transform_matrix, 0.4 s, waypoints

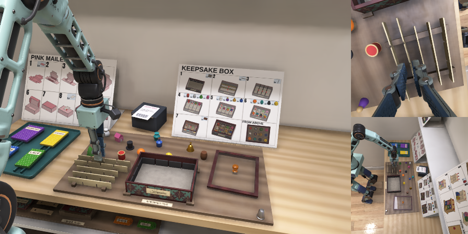R 479 108 80, 0 1 -100, -98 -18 0, 14. Base. Camera -121 -385 626, 82 31 -48, 36 -93 2
matrix: 0.180 -0.984 -0.004 0.479 -0.984 -0.180 0.005 0.108 -0.006 0.003 -1.000 0.080; gripper: 0.014
base: 0.000 0.000 0.000

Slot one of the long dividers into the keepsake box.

matrix: 0.182 -0.983 0.003 0.477 -0.983 -0.182 0.001 0.108 0.000 -0.003 -1.000 0.039
